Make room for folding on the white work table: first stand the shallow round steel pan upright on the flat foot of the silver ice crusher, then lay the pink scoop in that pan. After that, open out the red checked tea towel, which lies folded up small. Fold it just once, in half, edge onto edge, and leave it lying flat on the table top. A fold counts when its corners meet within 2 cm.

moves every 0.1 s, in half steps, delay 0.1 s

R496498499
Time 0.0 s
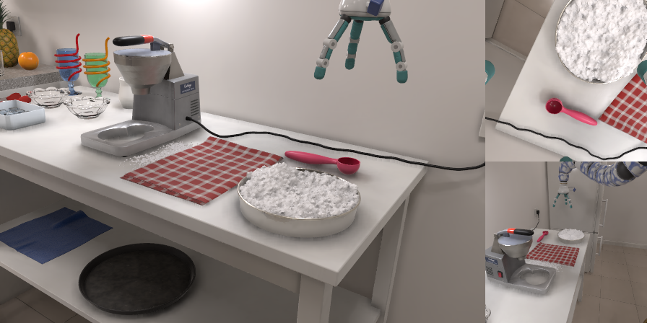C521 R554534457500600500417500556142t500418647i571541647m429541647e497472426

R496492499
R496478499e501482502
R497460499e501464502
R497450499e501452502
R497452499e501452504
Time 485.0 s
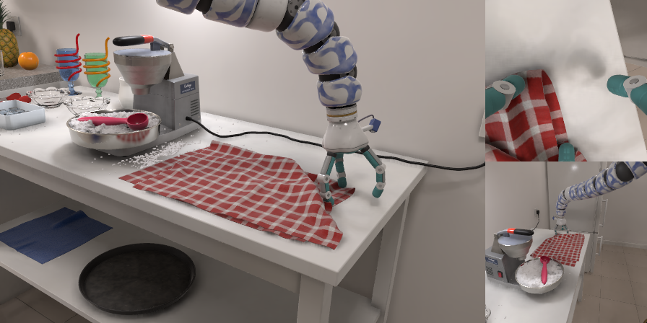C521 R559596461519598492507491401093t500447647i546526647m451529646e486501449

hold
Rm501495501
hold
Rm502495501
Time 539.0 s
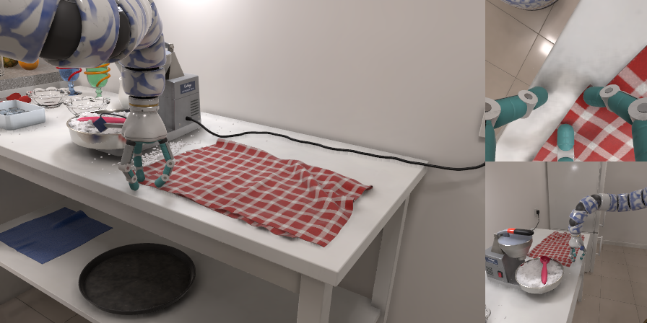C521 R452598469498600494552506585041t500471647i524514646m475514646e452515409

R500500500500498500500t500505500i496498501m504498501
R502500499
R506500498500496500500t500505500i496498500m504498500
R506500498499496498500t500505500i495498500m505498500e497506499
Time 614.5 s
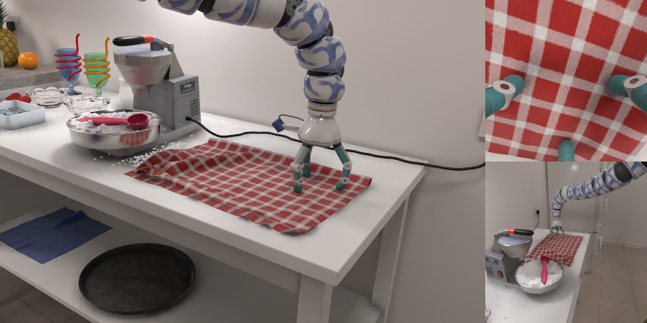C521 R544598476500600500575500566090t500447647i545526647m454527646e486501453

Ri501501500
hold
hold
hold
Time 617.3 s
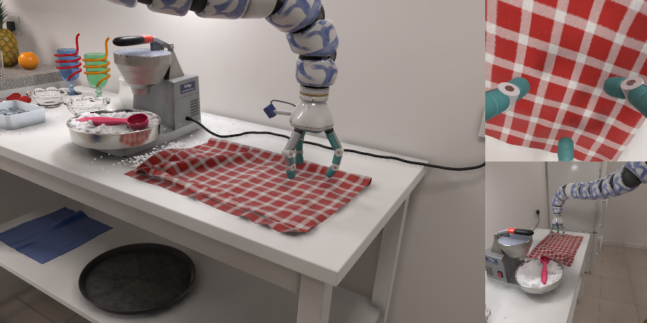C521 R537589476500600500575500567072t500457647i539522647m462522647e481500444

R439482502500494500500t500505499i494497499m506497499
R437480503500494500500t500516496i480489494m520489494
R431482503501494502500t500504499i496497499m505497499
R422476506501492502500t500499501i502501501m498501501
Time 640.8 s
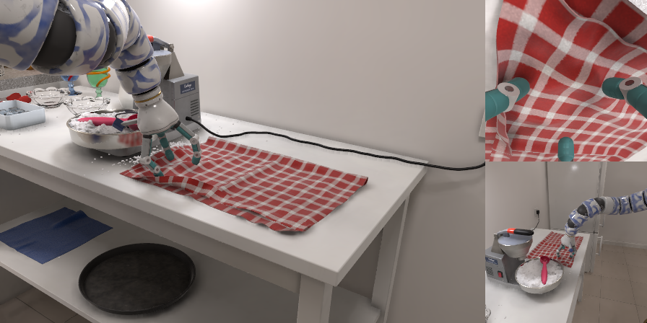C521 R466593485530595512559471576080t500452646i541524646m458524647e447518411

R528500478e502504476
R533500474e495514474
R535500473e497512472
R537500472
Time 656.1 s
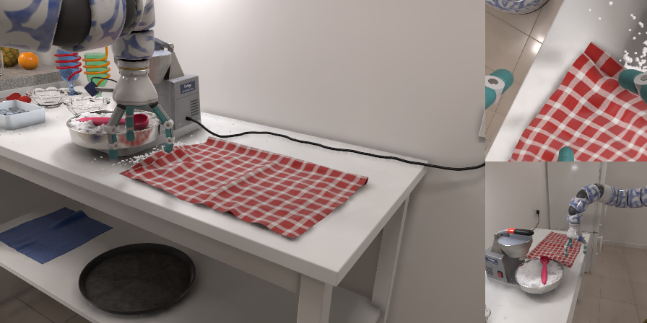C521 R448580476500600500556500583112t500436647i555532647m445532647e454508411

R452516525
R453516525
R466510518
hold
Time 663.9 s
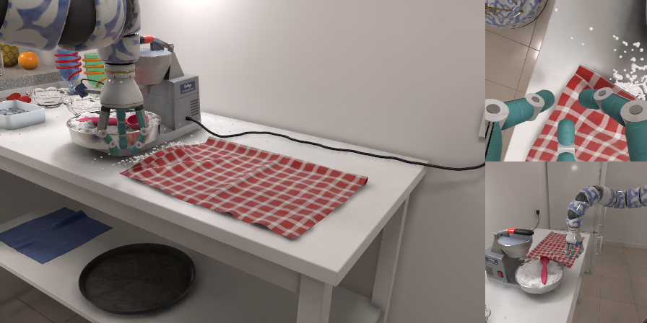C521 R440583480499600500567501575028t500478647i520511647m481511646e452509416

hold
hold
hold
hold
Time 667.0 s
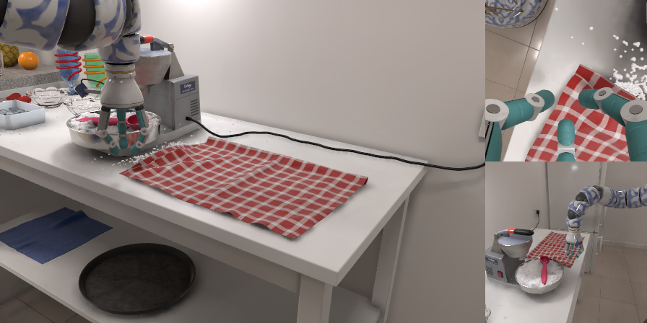C521 R440583480499600500567501575028t500478647i520511647m481511646e452509416

hold
R511486490499498498500t500490500i508504499m492505500
R526472478499494498500t500479500i518510499m481511500
R549454464500492500500t500469500i527516500m473516500
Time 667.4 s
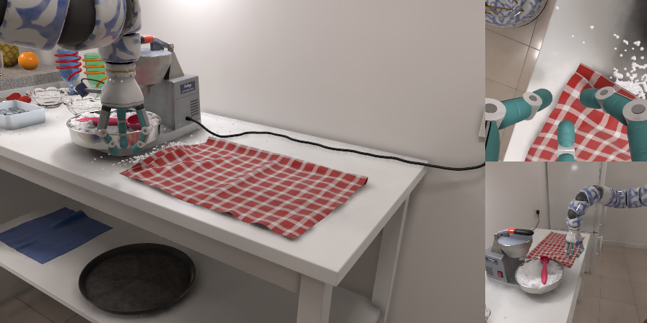C521 R441581479500600500566500575046t500468647i527515647m474515647e453507415

R564442452500488500500t500465500i532518500m468518500
R580434445500486500500t500464500i533519500m467519500e542442439
R587432438500484500500t500475500i525515499m474515499e543442434
R592440436500486500500t500487500e533466436
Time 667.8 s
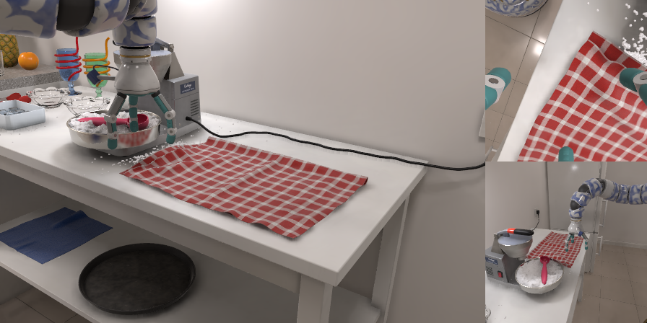C521 R454571471500600500560500580136t500424647i566538648m434538648e459499405

R595448438498486501500t500493499e528480440
R602458439500488500500e525490445
R608470439498490501500t500499499e523498452
R613480435497490499500e524494454
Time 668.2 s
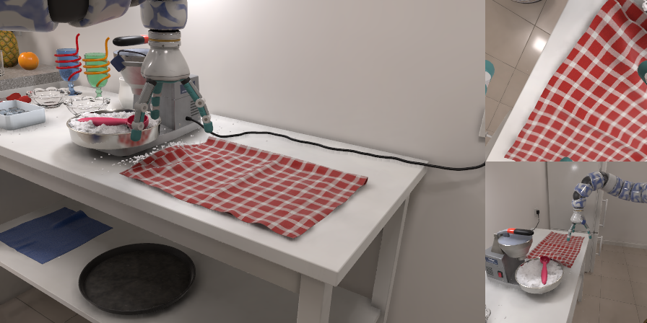C521 R470564461499600501554500584142t500418647i571541646m429541646e463497396

R616484437499490498500
R618486438499492498500e529492462
R621486439499492498500e529496469
R618488438499492498500
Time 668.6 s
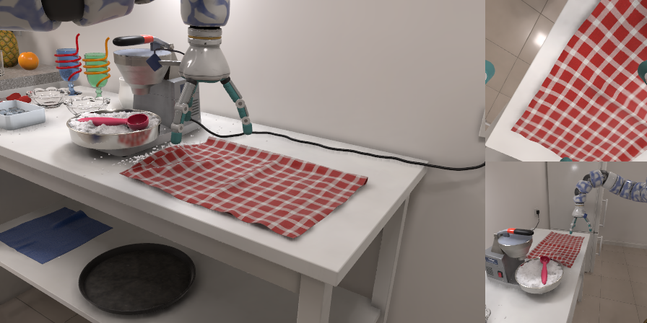C521 R490562451499600500550501587142t500418646i571541646m429541646e468496389

R618488438499492498500
R613488440499492498500e533498484
R606488446499492496500e531498491
R588490455
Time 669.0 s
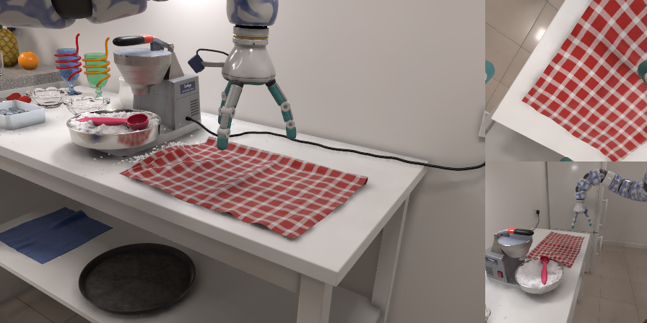C521 R511560440499600500545500589142t500418646i571541646m429541646e473495387

R568492464499496496500
R540496476
R521496486499498498500
hold
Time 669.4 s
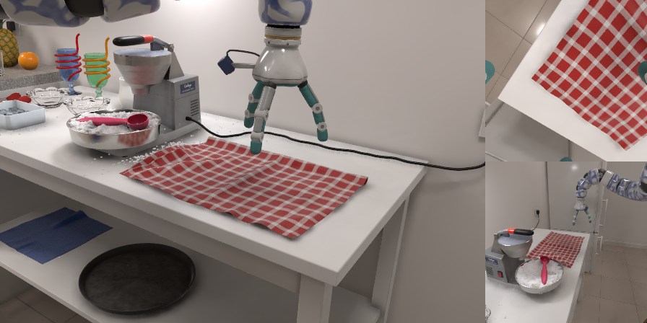C521 R518559436499600500544501590142t500418646i571541646m429541646e476494386

hold
hold
hold
hold
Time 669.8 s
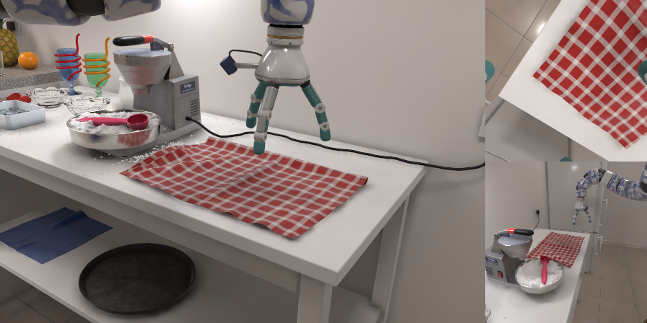C521 R518559436500600500544501590142t500418646i571541646m429541646e477494386

R496498501
hold
hold
hold
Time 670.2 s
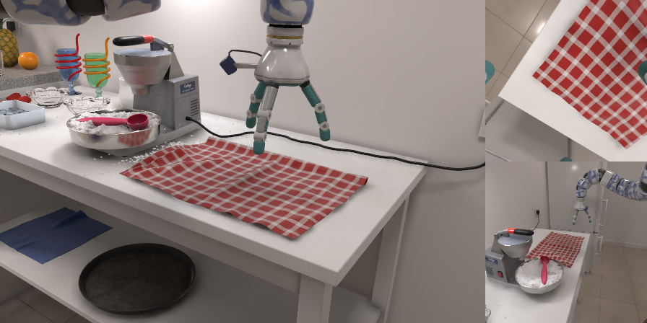C521 R518559436500600500544501590142t500418646i571541646m429541646e476494386

done
